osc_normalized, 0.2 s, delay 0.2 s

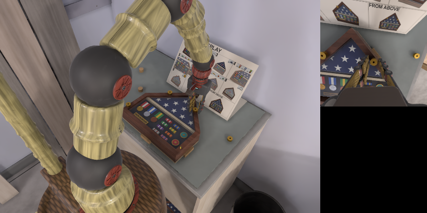R 588 56 105, 1 0 -100, 11 -99 0, 31. Base. Camera -62 -291 909, 51 44 -74, 65 -76 0

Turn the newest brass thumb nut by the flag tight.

[0.000, 0.000, 0.000, 0.000, 0.000, 0.000, 0.75, 0.000, 0.000, 0.000]
